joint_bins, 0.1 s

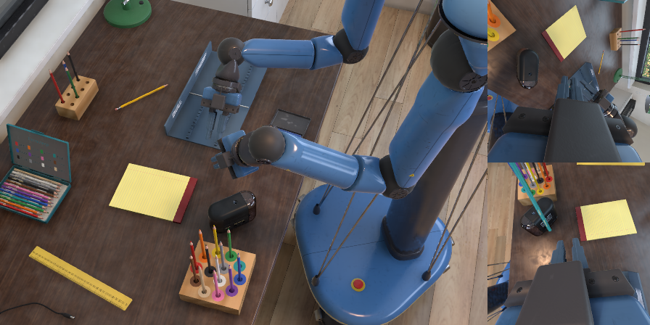R joints 1 -1 104 38 -80 -65, 504 -84 163, 35 61 -72, 90 -44 7, 17. L joints -8 2 121 24 -92 36, 507 68 258, 41 -46 -79, 22 -78 58, 6. Torso joints 739. Base. Camera 564 850 1357, -8 -57 -82, -98 18 -2

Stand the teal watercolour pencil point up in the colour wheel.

128 128 128 128 128 128 46 126 122 143 105 119 131 0 128 128 128 128
